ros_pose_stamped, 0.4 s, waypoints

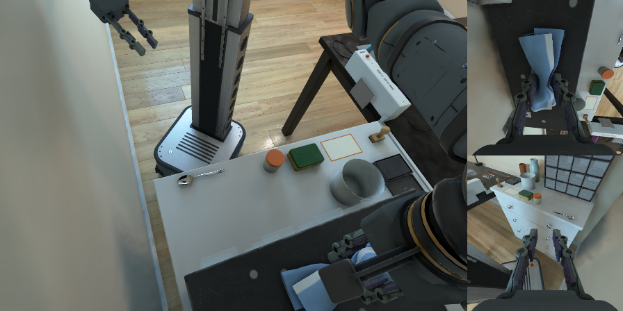R 230 -55 1008, 20 88 -42, 97 -22 0, 29. L 557 499 1131, 8 8 -99, -70 -70 -11, 31. Camera 655 334 1450, -48 -10 -87, -42 90 13
right_pose: {position: {x: 0.2297, y: -0.0546, z: 1.0079}, orientation: {x: -0.659, y: -0.527, z: -0.421, w: 0.333}}
right_gripper: {position: 0.0292}
left_pose: {position: {x: 0.5569, y: 0.4987, z: 1.1313}, orientation: {x: -0.922, y: 0.383, z: -0.021, w: 0.051}}
left_gripper: {position: 0.0309}

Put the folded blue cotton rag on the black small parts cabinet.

right_pose: {position: {x: 0.2297, y: -0.0545, z: 1.0079}, orientation: {x: -0.659, y: -0.527, z: -0.421, w: 0.333}}
left_pose: {position: {x: 0.5559, y: 0.4986, z: 1.1294}, orientation: {x: -0.923, y: 0.383, z: -0.018, w: 0.042}}
left_gripper: {position: 0.0430}
